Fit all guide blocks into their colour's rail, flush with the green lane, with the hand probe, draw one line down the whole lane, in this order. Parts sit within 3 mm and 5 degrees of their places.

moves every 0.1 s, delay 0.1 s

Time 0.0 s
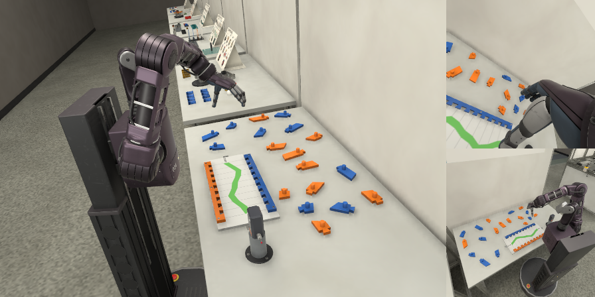C528 R494605531500600500600500491081t513490603i518589604m503590605r489590602l476588586e456544468

hold
R500500501501500501500
R498502504504502503500
R495505509511505507500e504501497
R492507516518509512500e506502495
R490506522526514518500e510504492
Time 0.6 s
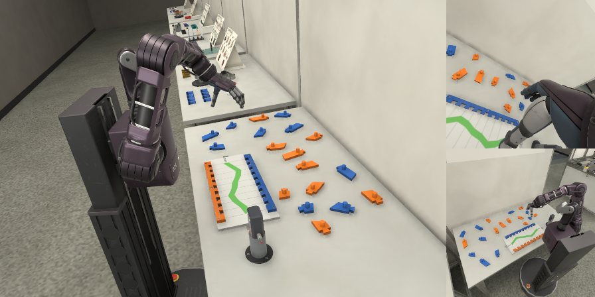C528 R492606533495600507599505489081t513490603i518589604m503590605r489590602l476588586e457544467

R489503528532520524500e514506490
R489497533538526531500e517508487
R492488537543533537500e519510485
R500477538547540543500e521512482
R513466535548546550500e523514481
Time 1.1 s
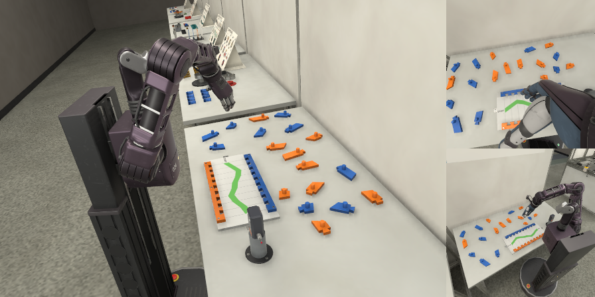C528 R486604551469561573569567472081t513490603i518589604m503590605r489590602l476588586e464547463

R530458527549551558500e524517480
R549456515549555564500
R567461499549558569500
R582472481549560573500
R590489463550560576500
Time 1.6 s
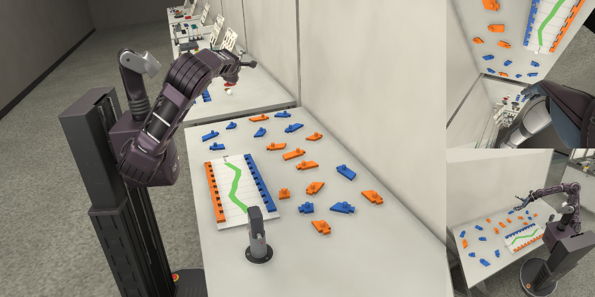C528 R510581560542482589464587534081t513490603i518589604m503590605r489590602l476588586e475555454

R590505448550561576500
R581522438549560572500
R567536432548559567500e512517485
R551547430547559561500e510516487
R535553431543558554500e508515488
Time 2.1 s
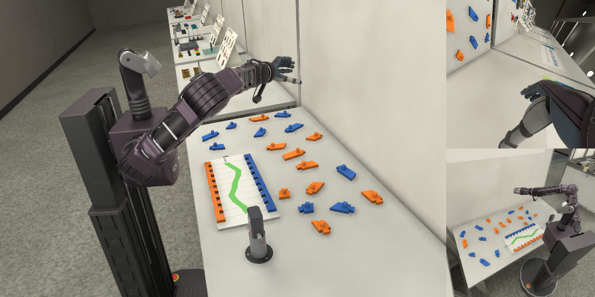C528 R553592529590543508503476597081t513490603i518589604m503590605r489590602l476588586e484566445

R519556435538557548500e507514489
R506555440533555542500e505512491
R495550449527551536500e504510493
R488541458521546529500e503508494
R484533466515539524500e503506495
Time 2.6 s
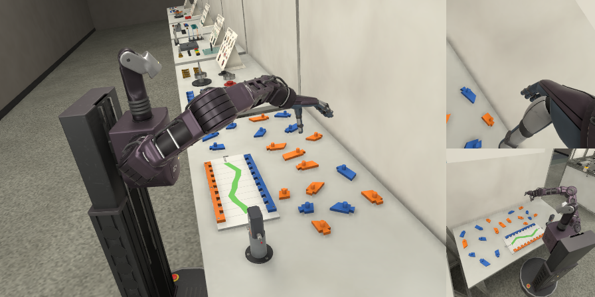C528 R558618501534594491589471534081t513490603i518589604m503590605r489590602l476588586e487573439

R484526474510532519500e502505497
R486518481506524514500
R490511489503515509500
R495505496501507504500
hold
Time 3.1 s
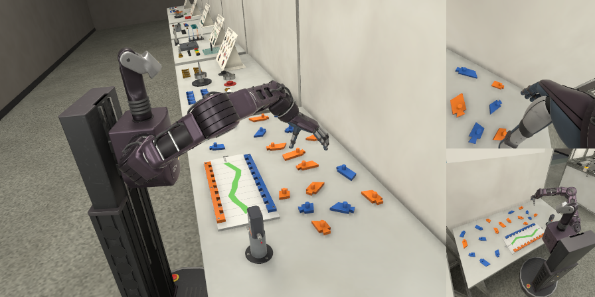C528 R551630488501600500598499482081t513490603i518589604m503590605r489590602l476588586e488575437

hold
R499499501500500500500
hold
hold
Rr500498500
Ri501500500m501500500r500479500l501492504
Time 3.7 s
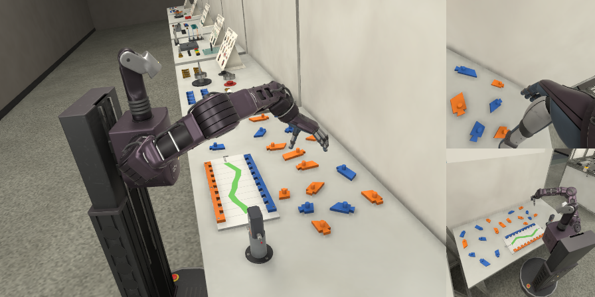C528 R550631487500600500598500480081t513490603i518589604m503590605r489590602l476588586e488575437

Ri502500500r501454487l503466504
Rm502500500r502451465l506448486
Rr502470458l505458464
Rr501490472l502481464
Rl500498478
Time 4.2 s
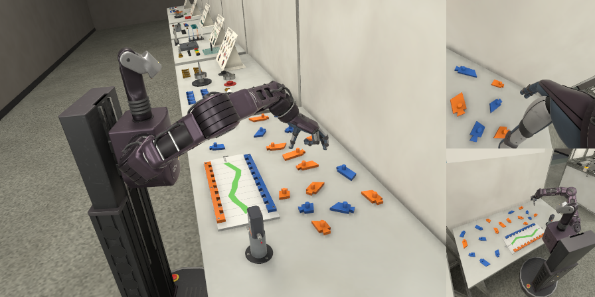C528 R550631487500600500598500480081t513490603i520589604m505590605r491534564l482532564e488575437

Rl500500494
R499503501t500506501i500492501m500493500r500500496l501501497
R499516502t500512501i500485501m500488500
R499532502t500514501i500487501m500488500
R499546502t500512500i500489500m500488500e512518501
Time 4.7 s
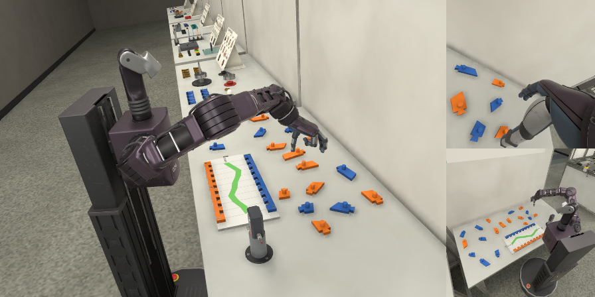C528 R550633487500600500598500480073t513496604i520580606m505583605r491533557l482533550e489576437

R499554501t500512500i500489500m500488500e514523502
R499557501t500513500i500490500m500488500e514526502
R499557501t500503500i500501500m500495500e515530504
R499556501t500510499i500496499m500496499r500500499l500500499e514531505
R499553502t500503500i500495500m500495500l500499500e513532506
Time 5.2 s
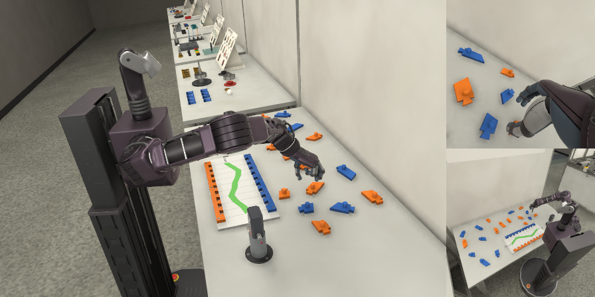C528 R550663488500600500598500480040t513513605i520567606m505565605r491533556l482533550e495588438

R499544501t500503500i500495500e510528505
R499533501t500507499i500496500m500496500
R499518501t502521495i499490498m500491497r500500498l500501498
Rt500499500i501500500m500501500r500501500l500501500
Ri501503500m500503501r500500501l500500501
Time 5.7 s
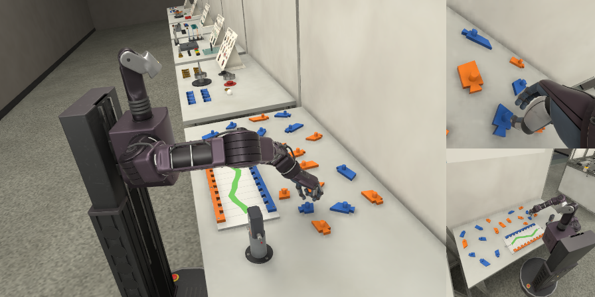C528 R550680488500600500598500480014t514529602i519556605m505556604r492533554l482533549e500601440

Rr500500501
Ri500502500
hold
R499499501
hold
R498498501
hold
R499499501
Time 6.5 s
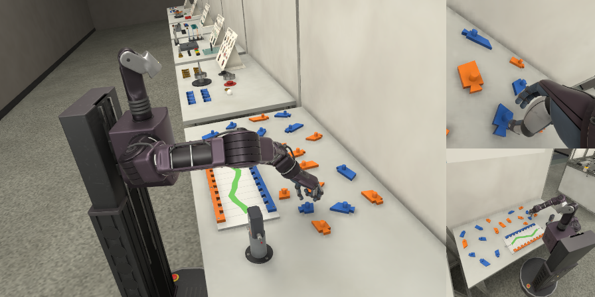C528 R550680488500600500598500480030t513518604i520561605m505561605r492534555l482533550e500601440

hold
Rt500501500m500499500
R499506502t500505500i500496500m500495500
R499515503
R499519503t500504500i500496500m500495500e504519502
R499516502t500504500i500496500m500495500e502518498
R499510500i500496500m500495500e501515497
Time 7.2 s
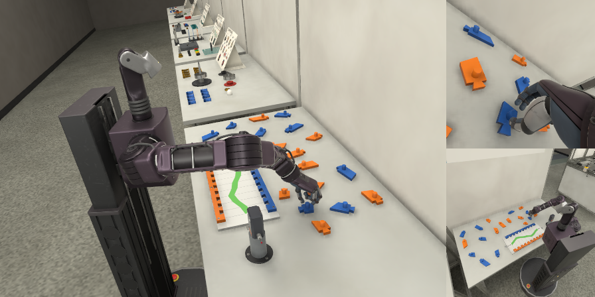C528 R550685488500600500598500480021t513523604i520557605m505556605r492534555l482533550e501605441

Rt500503500i500496500m500495500
R499500501t500504500i500496500m500495500
Rt500504500i500496500m500495500
Rt500499500i500495500m500499500
Rt500501500i499500500m500498499
